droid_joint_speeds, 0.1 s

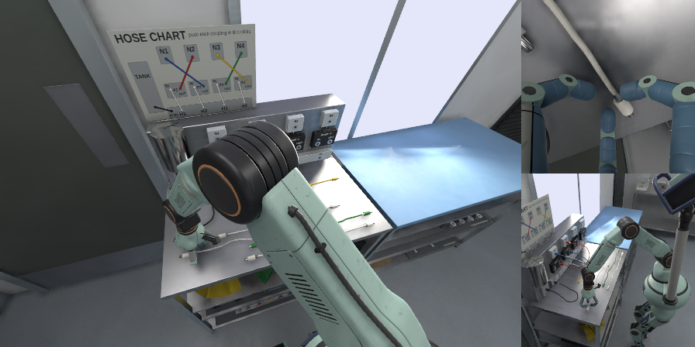R joints -36 40 99 3 33 -87, 400 336 13, -2 10 -99, -51 85 10, 28, tips 0 -22 132, 19 11 132, -19 11 133. Torso joints 291. Base. Head -15 45. Camera 50 189 696, 68 -18 -71, -26 -97 0

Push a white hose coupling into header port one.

[0.01, 0.11, -0.03, 0.01, -0.09, -0.02, 0.80, 0.000, 0.000, 0.000, 0.000, 0.000, 0.000, 0.000, 0.000, 0.000, 0.000, 0.000, 0.000, 0.00, 0.00, 0.00]
